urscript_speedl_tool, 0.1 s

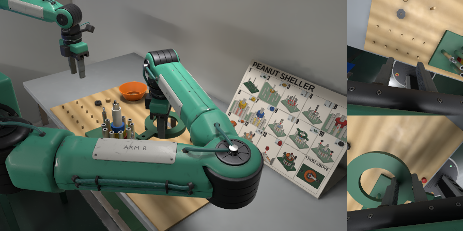R -26 544 759, 0 100 0, -16 0 -99, 25. L -349 522 1094, 0 100 0, 75 0 -67, 44. Camera 723, 1 54 84, 100 -1 0

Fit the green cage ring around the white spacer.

speedl(in_tool([-0.047, -0.051, -0.062, 0.02, -0.02, -0.58]), a=5) # right
rq_move(255) # right
speedl(in_tool([0.000, 0.000, 0.000, 0.00, 0.00, 0.00]), a=5) # left
rq_move(153) # left
